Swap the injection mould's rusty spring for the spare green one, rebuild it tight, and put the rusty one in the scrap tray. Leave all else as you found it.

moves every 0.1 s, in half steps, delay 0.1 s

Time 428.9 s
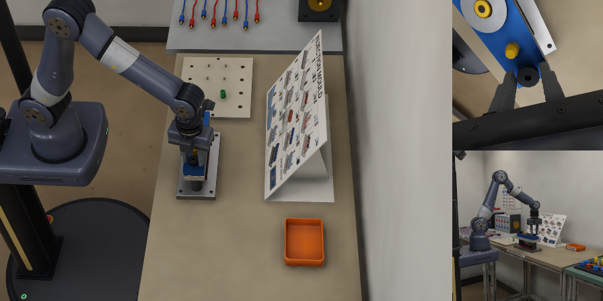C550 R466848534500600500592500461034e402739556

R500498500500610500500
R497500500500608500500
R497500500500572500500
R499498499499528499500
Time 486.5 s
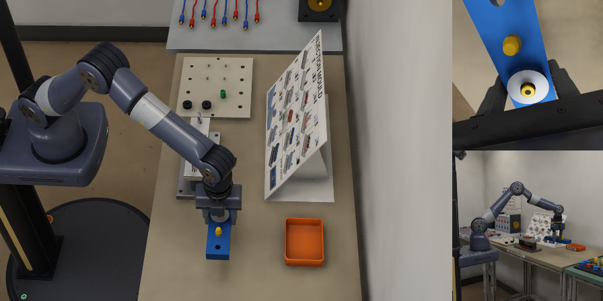C550 R484858490500600500600500494056e420759532

R500586503
R498574504
R498554504
R497528503
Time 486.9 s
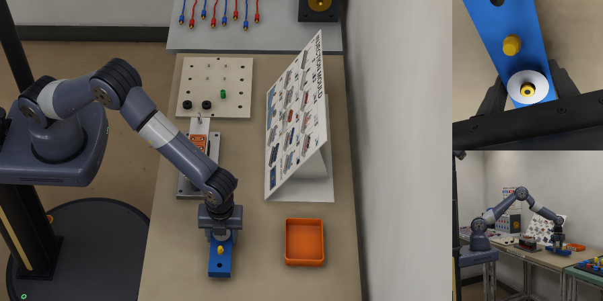C550 R484877490500600500600500494056e426768528

R497508503
R499498501
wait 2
R499494501
hold
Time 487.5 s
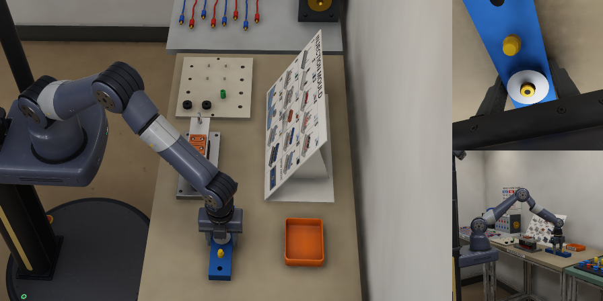C550 R484880490500600500600500494056e428770527

hold
hold
hold
hold
hold
hold
R499498501500500500511
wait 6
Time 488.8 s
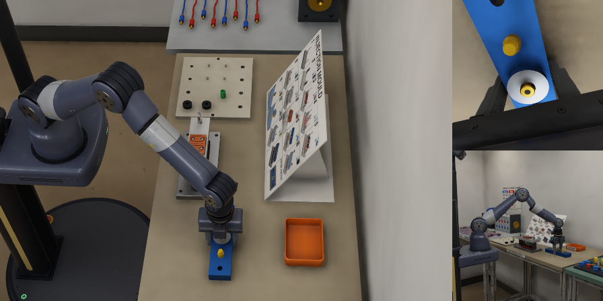C550 R484879490500600500600500494060e428770527

hold
R497494500
R497472500
R499446501
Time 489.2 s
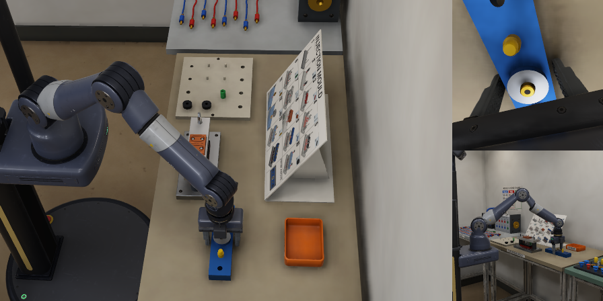C550 R484879490500600500600500494067e428770527

R499418501
R497402506
R494396514
R490400531
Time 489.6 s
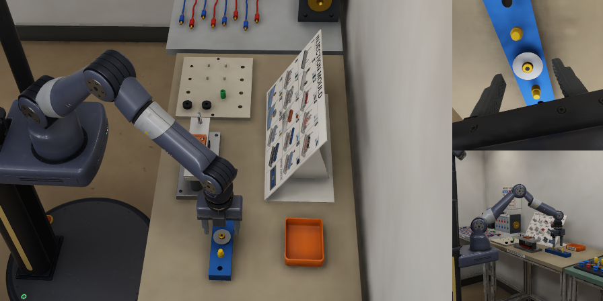C550 R484863490501600500600499494067e423762530

R485414554
R478434574
R474458591
R472478601
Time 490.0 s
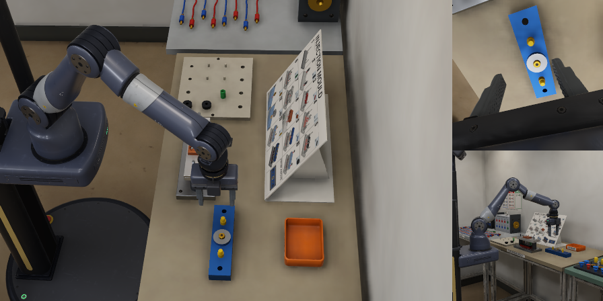C550 R481843504501600500600499494067e412748543

R472492603
R472498603
R472500603
R471498605
